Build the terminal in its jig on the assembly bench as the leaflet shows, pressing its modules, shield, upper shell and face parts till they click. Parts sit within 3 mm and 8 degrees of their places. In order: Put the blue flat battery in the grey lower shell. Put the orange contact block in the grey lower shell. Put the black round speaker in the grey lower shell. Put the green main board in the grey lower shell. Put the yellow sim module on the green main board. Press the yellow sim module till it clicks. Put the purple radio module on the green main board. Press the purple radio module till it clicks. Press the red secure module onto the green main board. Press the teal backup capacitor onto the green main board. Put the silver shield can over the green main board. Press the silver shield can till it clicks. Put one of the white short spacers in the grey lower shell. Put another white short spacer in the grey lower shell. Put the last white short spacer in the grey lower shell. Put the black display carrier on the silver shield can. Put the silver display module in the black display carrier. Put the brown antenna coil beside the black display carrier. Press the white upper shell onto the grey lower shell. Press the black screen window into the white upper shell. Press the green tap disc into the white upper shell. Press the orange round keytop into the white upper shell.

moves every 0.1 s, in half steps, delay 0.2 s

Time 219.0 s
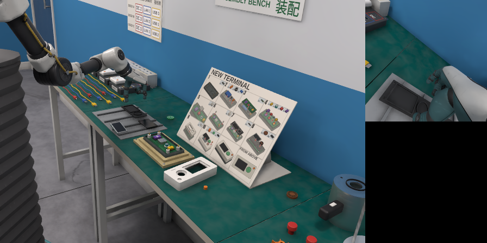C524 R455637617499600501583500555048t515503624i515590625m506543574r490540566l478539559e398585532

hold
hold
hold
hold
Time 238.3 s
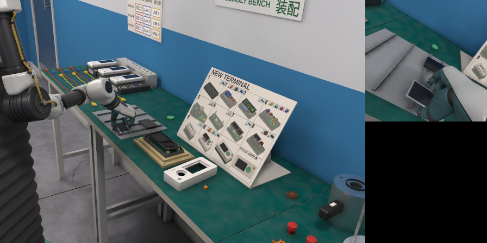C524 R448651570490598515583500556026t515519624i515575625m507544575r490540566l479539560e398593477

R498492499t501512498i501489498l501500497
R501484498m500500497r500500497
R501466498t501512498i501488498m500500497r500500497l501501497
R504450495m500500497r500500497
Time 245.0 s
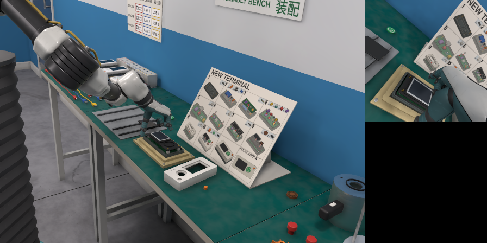C524 R482637536500600499583501556072t515488623i515606624m506544574r490540566l478540559e436555453

B462532499
B467527500
B475521500
B486513500
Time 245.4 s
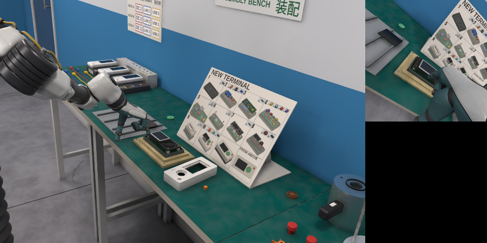C524 R463635522501600500583499556072t515488623i515606624m506544574r490540566l478540559e419555441

hold
hold
hold
hold
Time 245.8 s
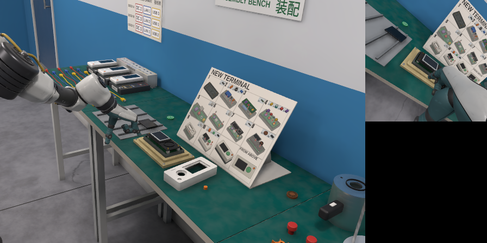C524 R458636519500600500583500556072t515488623i515606624m506544574r490540566l478540559e410556436

hold
hold
hold
hold
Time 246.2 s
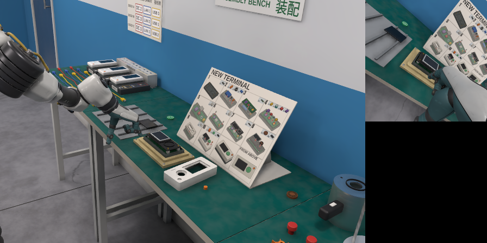C524 R458636519500600500583500556072t515488623i515606624m506544574r490540566l478540559e411555436

hold
R518498489500504500500t500503501i500497501
R540498470500510500500t500510503i500495502
R565498450500518500500t500508501i500496501
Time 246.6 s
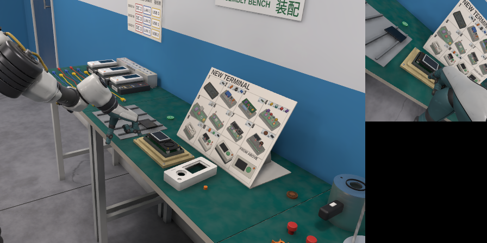C524 R458636519500600500583500555072t515488623i515606624m506544574r490540566l478540559e411555436

R583500439500522500500t500511500i500488501
R596500430500524500500t500508498i499490500
R598500426500524500500t500508495i500492499
R597498428500526500500t500510489i500492489
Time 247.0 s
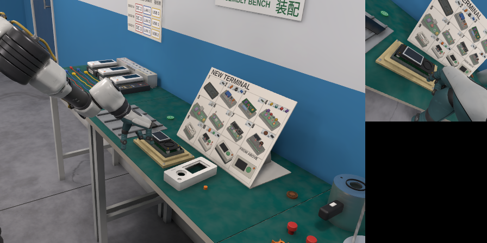C524 R473637508500600500590500544054t515500625i515594627m506544574r490540566l478540559e416547437

R590498433500524500500t501512484i501489484
R571496447499518497500t501508488i501490484
R549496461499514497500t500505492i500498492
R523496480t499500499i499500500
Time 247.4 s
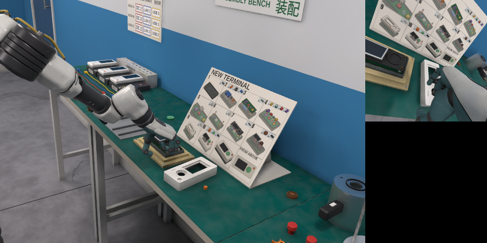C524 R493637494499600500596501529033t516514611i516580613m506544574r490540566l478540559e418546439

Rt499501499i500498499
R497496501t500501499
hold
hold
